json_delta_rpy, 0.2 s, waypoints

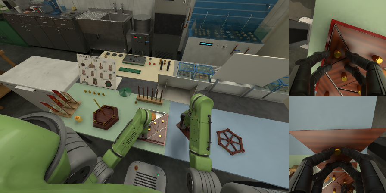R 413 -170 1020, 0 0 -100, -100 -4 0, 8, tips 18 -12 145, 18 12 145, -18 6 145, -18 -3 146. L 341 89 910, 0 2 -100, 96 27 1, 33, tips 18 24 146, 18 -26 146, -18 -22 146, -18 25 146. Base. Camera 104 18 1659, 59 15 -79, 24 -97 0

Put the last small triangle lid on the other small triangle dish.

{"right": {"position": {"x": -0.1, "y": 0.0, "z": 0.3}, "rotation": {"roll": -0.1, "pitch": 0.0, "yaw": 0.0}, "grip": 0.00, "thumb": {"thumb_x": 0.0, "thumb_y": 28.0, "thumb_z": -16.9}, "index": {"index_x": 1.0, "index_y": -41.0, "index_z": -30.0}, "middle": {"middle_x": 0.0, "middle_y": -40.8, "middle_z": -31.8}, "ring": {"ring_x": 0.0, "ring_y": 39.9, "ring_z": -32.9}}, "left": {"position": {"x": -0.6, "y": 0.2, "z": -1.2}, "rotation": {"roll": 0.1, "pitch": 0.1, "yaw": 0.0}, "grip": 0.28, "thumb": {"thumb_x": 0.0, "thumb_y": -0.4, "thumb_z": 0.0}, "index": {"index_x": 0.0, "index_y": -3.9, "index_z": 0.8}, "middle": {"middle_x": 0.0, "middle_y": -5.5, "middle_z": 1.9}, "ring": {"ring_x": 0.0, "ring_y": 5.9, "ring_z": 0.8}}, "base": {"forward": -0.1, "left": 0.0, "turn_left": 0.0}}
